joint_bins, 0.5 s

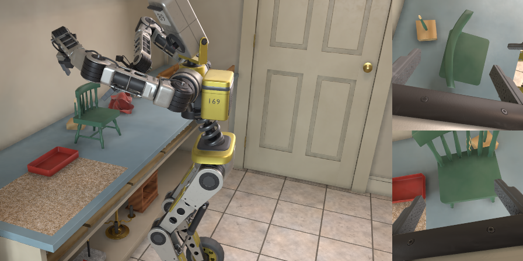R joints 122 11 -101 125 -107 90 -59, 390 -8 242, 70 -8 -71, -11 -99 0, 110. L joints 110 17 -93 61 130 -81 130, 524 -7 318, -6 -53 -85, -99 10 0, 110. Torso joints 380. Base. Camera -241 1568 798, 15 -91 -40, -98 -18 3

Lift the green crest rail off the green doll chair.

128 128 128 128 128 128 127 255 128 128 128 127 128 128 128 255 128 130 128 126
